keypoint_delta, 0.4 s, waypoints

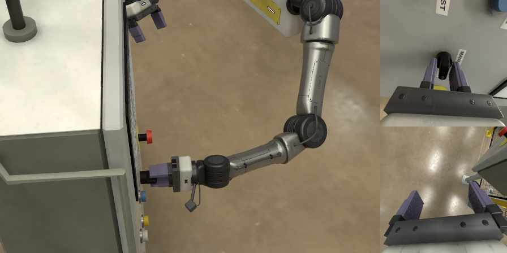R -139 1235 1569, 41 81 -42, -59 -12 -80, 94. L -115 1369 1098, -100 0 -8, 0 -100 0, 28. Camera 2689, -1 73 68, 100 1 0

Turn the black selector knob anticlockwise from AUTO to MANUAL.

R500500500 L495500499500528499500471499
